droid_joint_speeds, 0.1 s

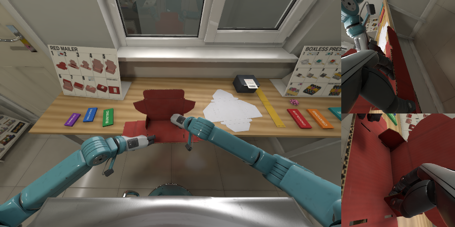R joints 34 27 -58 111 9 -57 9, 476 -43 768, 37 -9 -93, 58 80 15, 0, tips 15 43 121, 24 54 124, 5 55 124. L joints 4 43 -33 132 32 -50 -36, 369 130 779, 46 1 -89, -21 97 -10, 60, tips 16 -10 124, 21 -85 125, 4 -85 125. Torso joints 263. Base. Head 0 54. Camera 157 0 1308, 58 0 -81, 0 -100 0

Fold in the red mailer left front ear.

[-0.01, 0.00, 0.00, -0.02, -0.01, 0.02, 0.00, 1.00, 0.000, 0.000, 0.000, 0.000, 0.000, 0.000, 0.000, 0.000, 0.000, 1.01, 0.00, -0.50, -0.33, 1.02, -0.72, -1.21, 0.47, 0.000, 0.000, 0.000, 0.000, 0.000, 0.000, 0.000, 0.014, 0.001, 0.007, 0.000, 0.000, 0.00, 0.00, 0.00]
